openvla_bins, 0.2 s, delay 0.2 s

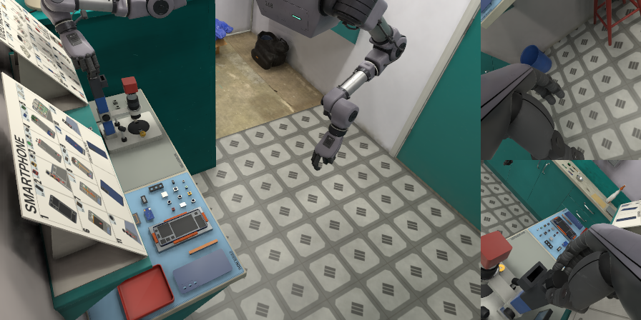R -515 -308 1178, -5 68 73, 69 55 -46, 23, tips 16 27 125, 22 65 126, 5 64 126, -11 40 65, -27 38 59. L 332 -6 1334, 27 53 80, 74 -65 18, 79, tips 15 0 124, 25 -93 125, 5 -94 126, -11 -40 66, -27 -38 59. Base. Camera 1857, 5 -68 -73

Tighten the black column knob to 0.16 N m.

128 128 128 126 155 157 16 128 130 128 127 127 128 128 128 128 128 128 126 128 128 127 128 128 128 128 128 128 209 128 128 128 128 128 128 128 128 128 128 128 128 128 128 128 128 128 128
